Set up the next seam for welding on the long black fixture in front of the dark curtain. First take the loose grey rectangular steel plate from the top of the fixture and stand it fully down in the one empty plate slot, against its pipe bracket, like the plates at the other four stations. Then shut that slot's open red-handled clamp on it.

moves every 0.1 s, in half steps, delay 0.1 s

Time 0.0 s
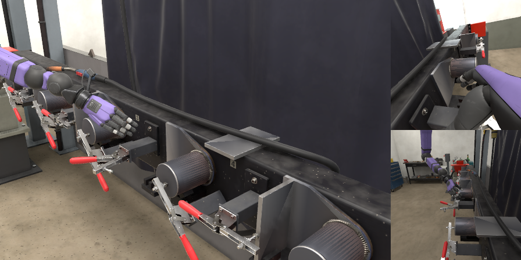C523 R442611540559565547559504419093t515490622i521603619m504605623r487605619l472601598e317548549

hold
B500504500
B500513500
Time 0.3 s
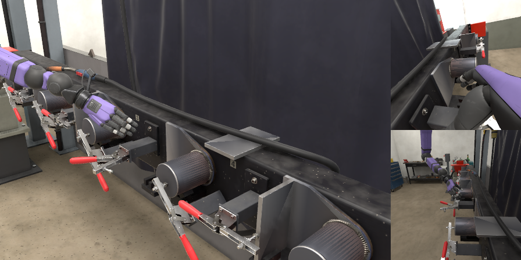C523 R442611540559565547559504419093t515490622i521603619m504605623r487605619l472601598e317548549

B500519500
B500515500
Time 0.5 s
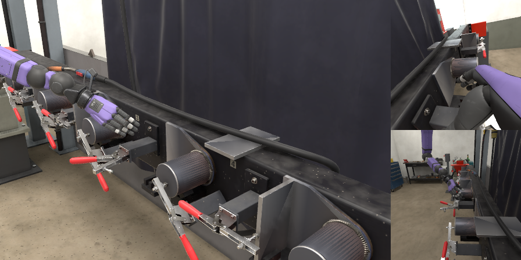C523 R444611542559565547559504419093t515490622i521603619m504605623r487605619l472601598e319548551

hold
hold
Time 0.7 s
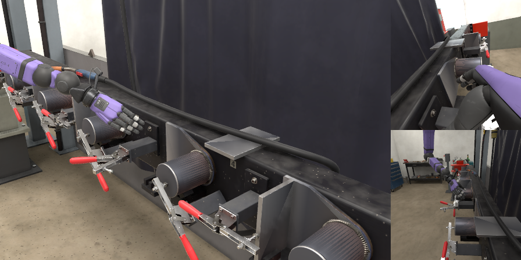C523 R447611544560565547559504419093t515490622i521603619m504605623r487605619l472601598e322548553

hold
hold
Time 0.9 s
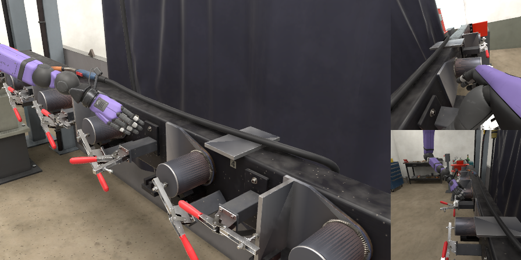C523 R447611544559565547559504419093t515490622i521603619m504605623r487605619l472601598e322548553

hold
R518506482509510500500t500505500i500496501m500495500r500495500l500497502
R537512463518520500500t500512500i500489503m500488500r500488500l500492504
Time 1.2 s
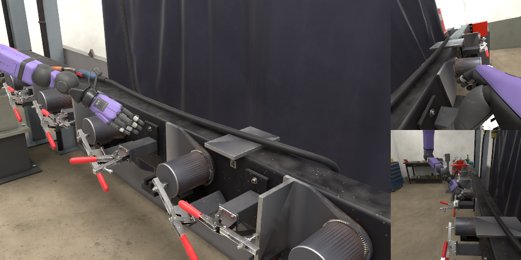C523 R447611544559565547559504419093t515490622i521603619m504605623r487605619l472601598e322548553

R557512441527530500500i500490503m500488500l500491504
R560510426531536499500t500511500m500488500r500490500l501492504
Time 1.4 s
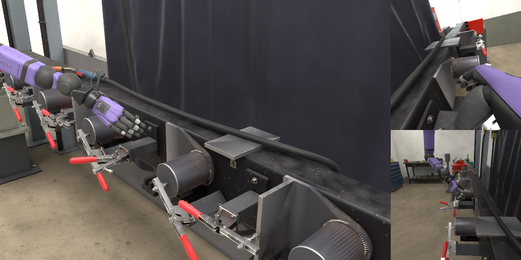C523 R450612540563562547553509416089t515495622i521599620m504600623r488600620l472598600e326550554

R560504412535540498500t500512500i500491502m500488500r500489500l501494502
R557500410535540498500t500511500i500489501m500488500r500489500l500495502
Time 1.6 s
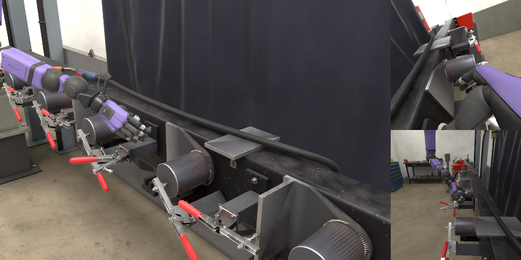C523 R459613530571555544539522411073t515503622i521593622m504591623r488592620l472592603e337553554

R558490420539532498500t500509500i500488501m500488500r500490500l500493502
R562480434543524496500t500506500i500489500m500495500r500491500
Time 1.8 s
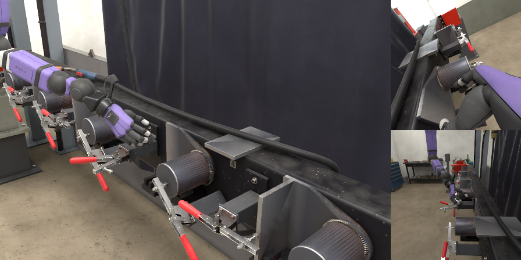C523 R465613521577549541526534410058t515511622i521585623m504583623r488584620l472588604e345554552

R561468439547518496500t500505500i500498500m500495500r500495500l500494502
R559458440550514496500t500505500i500499500r500496500l500495502
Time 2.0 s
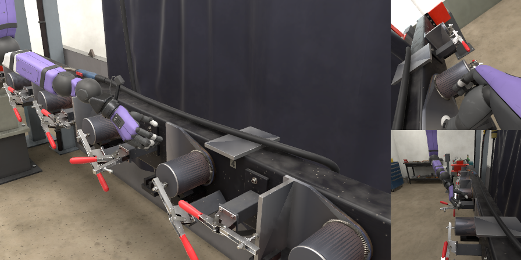C523 R470611516581542542521545413050t515514622i521580623m504579623r488580620l472585605e349555551

R550448431551512498500t500499500i500500499m500498500l500494501
R542440424551512498500t501505498i500493499m500496499
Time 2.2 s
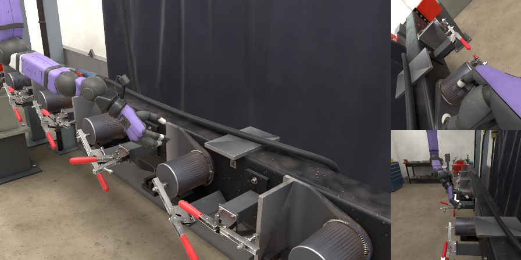C523 R477606510584533544518560422046t515517622i521579623m504577623r488578620l472582606e357555547

R533436415550512501500t500499500i500499500m500500499l500498500
R532438414549512504500t500507498i500496500m500498499
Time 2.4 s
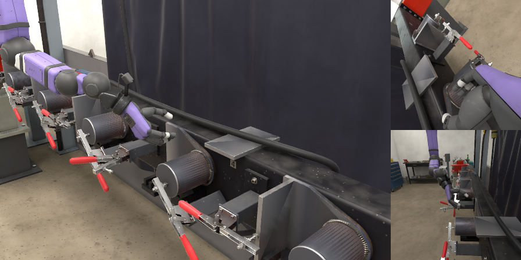C523 R483598500587521545514576437042t515518622i521576622m504575623r488577620l472578607e368553536

R535440412550512505500t501519495i499490499m500495499
R543446419553512506500t500504500i500498500m500500501
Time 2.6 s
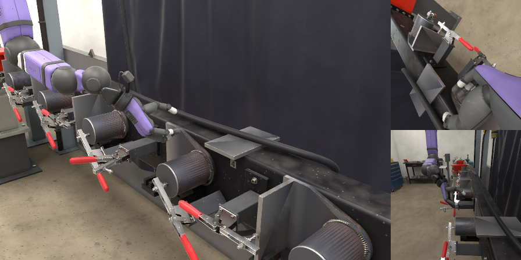C523 R486591490589515544510587451039t515521621i521575623m504575622r488577620l472578607e376550525

R557458427552514504500t500495502i500503501m500502501l501498501
R566472441549514504500i500507501m500504501
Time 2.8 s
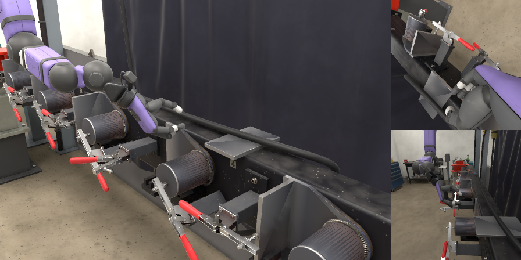C523 R491585481591508542506595469028t516529620i521571622m504573622r488577620l472578607e384544514

R557486461538510503500l501499500
R540494477524506503500l500501500
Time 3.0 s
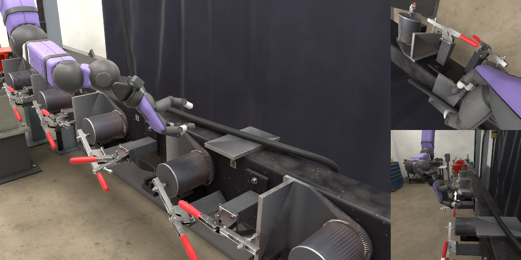C523 R499582476593502538504599485040t515521622i521576623m504575623r488577620l473577607e391537505

R520502494513502502500
hold
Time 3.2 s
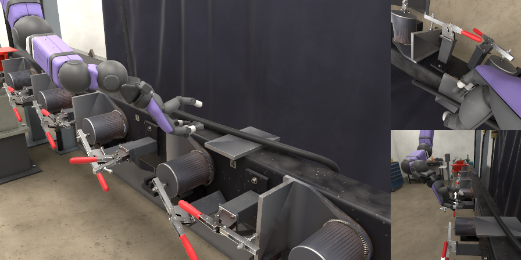C523 R501582474593500537503600492041t515520622i521576623m504576623r488577620l473577607e393534503

Rl500501500
hold
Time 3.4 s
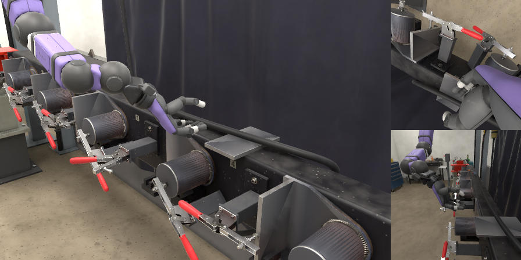C523 R502582474593500536503600493041t515520622i521576623m504576623r488577620l473578607e395533502

R500502500
R500510500e498510501
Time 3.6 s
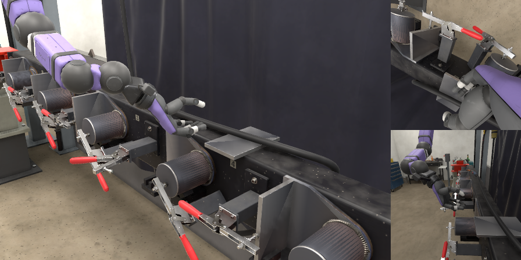C523 R502582474593500537503600493041t515519622i521576623m504576623r488577620l473578607e395533502

R500522500e498524501
R498536501e498538501
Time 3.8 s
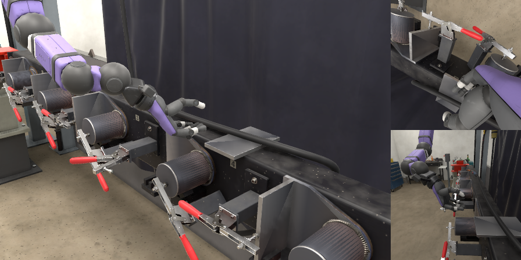C523 R502584474593500537503600493041t515519622i521576623m504576623r488577620l473578607e395535502

R500548500e500542500
R500554500e502542499
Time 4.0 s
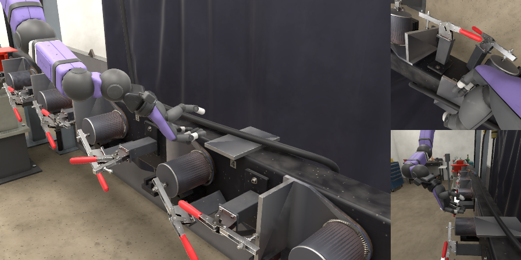C523 R502590474593500537503600493041t515519622i521576623m504576623r488577620l473578607e395540502

R500550500e502542499
R500544500e500542500
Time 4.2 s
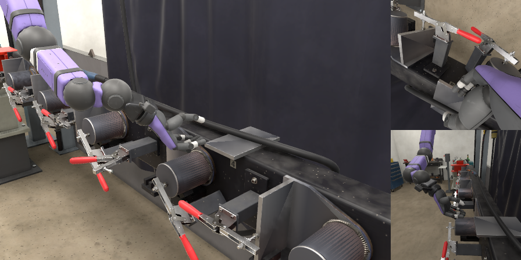C523 R502594474593500537503600493041t515519622i521576623m504576623r488577620l473578607e395542502

R500542500e500542500
R500542500e500542500
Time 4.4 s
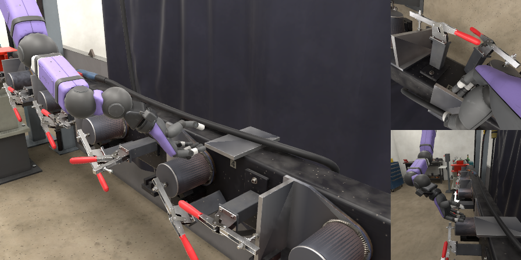C523 R502598474593500537503600493041t515519622i521576623m504576623r488577620l473578607e395546502

R500542500e500542500
R500540500e500542500
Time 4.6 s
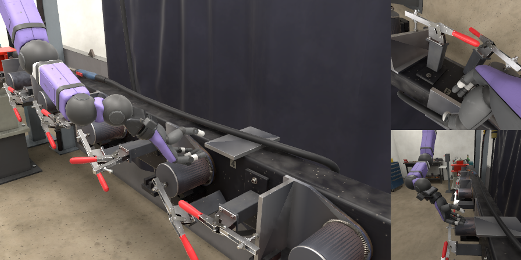C523 R502603474593500537503600493041t515519622i521576623m504576623r488577620l473578607e395551502

R500532500e498542501
R500522500e498538501
